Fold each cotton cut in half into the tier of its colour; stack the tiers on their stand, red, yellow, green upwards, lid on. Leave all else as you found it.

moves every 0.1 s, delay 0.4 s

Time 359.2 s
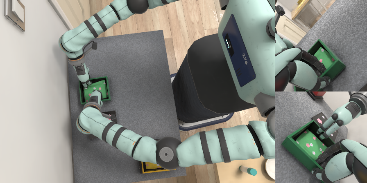C578 R440717312500600500514500401005t513532603i517549605m504551605e496663371 L454717288501600501514501401005t513468603i517452604m503449604e519651239

Lt501484493i500512495
hold
hold
hold
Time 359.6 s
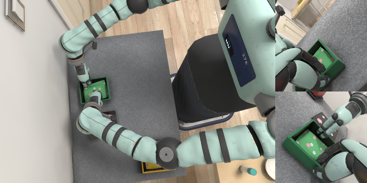C578 R440717312500600500514500401001t513534603i518547604m503548604e496663371 L454718288501600501514501401000t513466603i517453604m503452603e519651239

R502494500 L502495500
R502490500 L503491499
R502486499 L502485500
R502481499 L502480500
R505477495 L505477496e499485488
R510476491 L509476492
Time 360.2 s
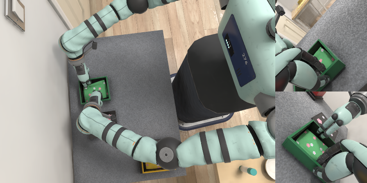C578 R440717312500600500514500401000t513535603i517547604m503548604e496663372 L454717288501600501514501401000t513466603i518454604m503453603e519651239

R514478488 L512478488
R516481486 L515481486
R517483485 L516483485
R517485485 L516485485500501500500
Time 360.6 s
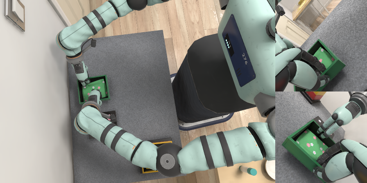C578 R441709311500600500514500401000t513535603i517547604m503548604e495661374 L454710287500600500514500401000t513466603i518454604m503453603e519646233

R517487484 L518487484
R518487482 L519488483
R520488482 L520488482
R520489482500501500500 L521489481e514491479
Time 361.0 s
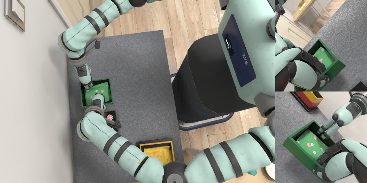C578 R447701305500600500514500401000t513535603i517547604m503548604e495660377 L460702281500600500514500401000t513466603i518454604m503453603e522640222

R520491481 L521490480e514491480
R520492482 L520491480500501499500e515494482
R519493481 L520493481e516496483
R519495480 L520495481m501504498e516496484
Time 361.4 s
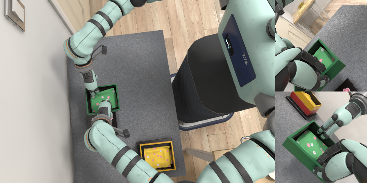C578 R454696297500600500514500401000t513535603i517547604m503548604e494660376 L468697273499600500514500401000t513466603i518454604m503453603e528636210

R519496481 L519497481500501500500
R520496482499501500500 L518497482
R520497482 L518497482500501499500
R520497482 L519498482500501499500
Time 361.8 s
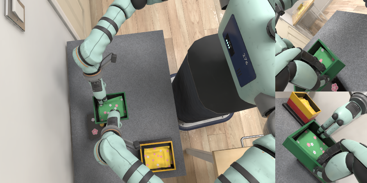C578 R463693288500600501513501401000t513535603i517547604m503548604e494660373 L476694265500600500513500401000t513466603i518453605m503452604e535632201

R521498483500501500500 L519499482
R521499483 L519498482500501500500
R519498482 L518497482
R519498482500501500500 L518498481500501499500
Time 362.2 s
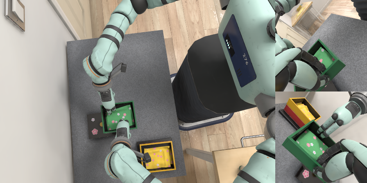C578 R471692280500600500512500401000t513535603i517547604m503548604e495660368 L484693256500600500512501401000t513466603i518453605m504453603e544631194

R519498482 L518498481500502499500
R519497482 L518497482
R519497483499501500500 L519498482
R520498482 L520499482e518492493
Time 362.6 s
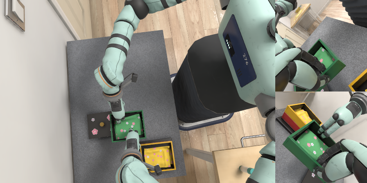C578 R479692271500600500511500401000t513535603i517547604m503548604e495661363 L492693247499600501511501401000t513466603i518454605m504453603e553629188

R520499482500501500500 L519498482500501500500
R519499483 L519498483
R519498483 L520498483
R519498483 L520499483499501499500
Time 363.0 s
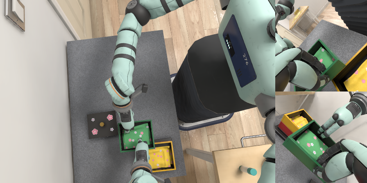C578 R488692262500600500509500400000t513535603i517547604m503548604e496661356 L500692238500600501509501400000t513466603i518453605m504453603e562627183

R520498483 L519499483
R519499483 L519500484
R517501485 L517501485
R514503487 L514502487
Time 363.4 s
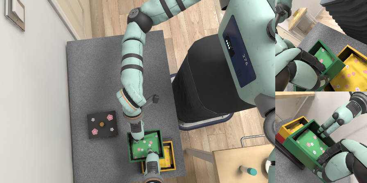C578 R496692254500600501508501400000t513535603i517547604m503548604e498661348 L509692230500600501509501400000t513466603i518453605m504453603e572623181

R510503491 L510502491
R506500496 L506501495
R503499499
hold
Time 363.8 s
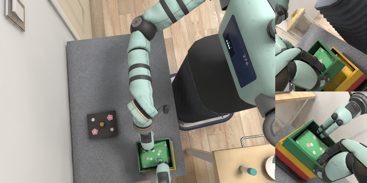C578 R504693246500600501508501400000t513535603i517547604m503548604e501661341 L517693222500600501508501400000t513466603i518453605m504453603e580620179

hold
L501498501
Lt502484494
hold
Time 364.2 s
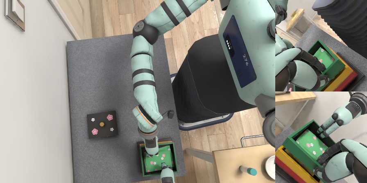C578 R507694243500600500508500400000t513535603i517547604m503548604e502661338 L520694218500600501508501400000t513466603i518453605m504453603e582620179

R500498502 L500499502
R499498502i500489495m500495498
L500498502
hold
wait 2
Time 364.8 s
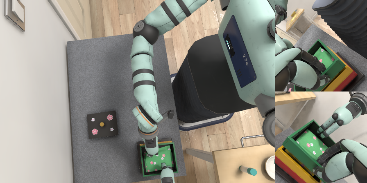C578 R507694243500600500508500400000t513535603i517547604m503548604e502661338 L519694219500600501508501400000t513466604i518453605m504453603e582620179

R501499502
R501499502500501500500 L501499502
R501500502 L500500502500501500500
L500500502
R502500502 L500500503
R502500502500501500500
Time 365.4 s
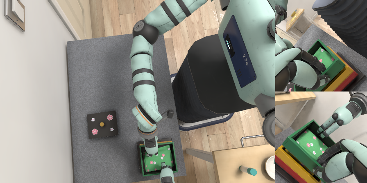C578 R507694243500600500508500400000t513535603i517547604m503548604e502661338 L519694219500600501508500400000t514466604i518453605m504453603e582620179

R502500502 L501500502
R502500501 L501500502
R501500501 L501500502
R501501501 L501501502
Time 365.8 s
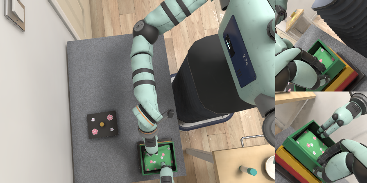C578 R507695244500600501507501400000t513535603i517547604m503548604e502662339 L519695219501600501507501400000t514466604i518454605m504453603e581621179

R501501501 L501501502
R501500501 L501500501
R501501501 L501500501
R501501501 L500500502
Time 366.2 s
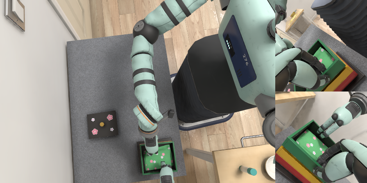C578 R507696244500600501507501400000t513535603i517547604m503548604e502662339 L519696219501600501507501400000t514466604i518454605m504453603e581621179

R501501502 L500501502
R501501502 L501501502500501501500
R501501501 L501500501
L501501501
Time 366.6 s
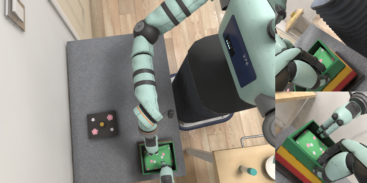C578 R507697244500600501507501400000t513535603i517547604m503548604e503663339 L519697219501600501507501400000t514466604i518454605m504453603e581621179

R501498501 L501498501
Lt502484492m500503499
L500499501
Rt502516493i500490496
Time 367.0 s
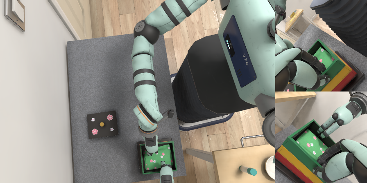C578 R507698244500600500507500400000t513535603i517547604m503548604e503663339 L519698220500600501506501400000t514466604i518454605m504453603e581622179

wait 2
Rt501515494 Lt502485493i499511495
Rt501507497i500495498m500498499 Lt501493497i499505498m500501499
R500499501t501500500i500501500m500500501 Lt500501500i500499500m500499500
Rt500499500m500501500
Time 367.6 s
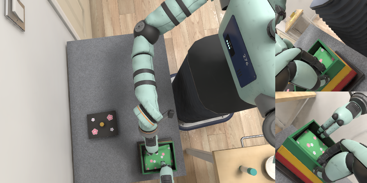C578 R507698244500600500507500400001t513534603i516547604m503548604e503663339 L519698219500600501506501400001t514467603i518453605m504452603e581622179

Rt500499500i500502500m500502500 Lt500501500i500498500m500498500
Rt500499500 Lt500502500i500498500m500498500
Ri500501500m500502500 Li500498500m500497500
Rm500501500 Lm500499500
Ri500499500 Lt500503500i500498500
Lm500499501
Rm500499500 Lt499503501i500498501
Lt499503501m499498502
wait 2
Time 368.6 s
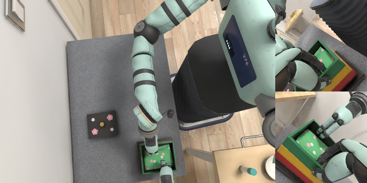C578 R507698244500600501507501400005t513532603i516549604m503551604e503663339 L519698219500600501506501400007t513470603i518450605m504450603e581622179

Ri500499500
Rt500494500i500504500m500504500 Lt500502500i500498500m500498500
Rt500492501i501506501m500505501
Ri501507501m500505501
Rt500495501m501503501
Rm501502500
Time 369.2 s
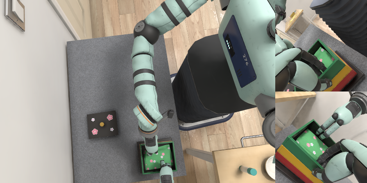C578 R507698244500600501507501400005t513532603i516549604m503550604e503663339 L519698219500600501506501400013t513474604i518448606m503447606e581622179

hold
R501498501t500499500m500501500
L501498501
R501496501t500499500 L501493501
R501494501 L501485501
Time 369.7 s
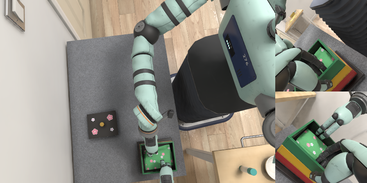C578 R507698244500600501507501400019t512524604i517556605m504556605e503663339 L519698219500600501506501400017t512475604i518446606m503446606e581622179

R501487502 L500480501t500501500
R501478502t500499500i500501500m500501500 L500478501t501500500
R501477504t500498500i500502500m500502500 L494481505t500502500i500498500m500499500
R502483507t500499500i500501500m500501500 L486486511t500500501i500500499m500500499
R503489514t500497500i500503500m500503500 L480491515t500502500i500498500m500498500
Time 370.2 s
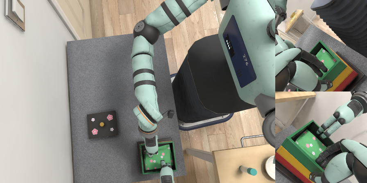C578 R507697244500600501507501400020t512523604i517556605m504556605e503663339 L519695219500600501506501400017t513476604i518446606m503446606e582621179

R503491522t500499500i500501500m500501500 L478494517t499500500i499500500m500499500
R503493526t500495500i500505500m500505500 L478496517500499500500t500503499i500496500m500496500
R503495526t500499500i500501500m500501500 L479498516500498500500t500500499i500499500m500499500
R503497525t500494500i500506500m500506500 L481500515500498500500t500504500i500496500m500496500
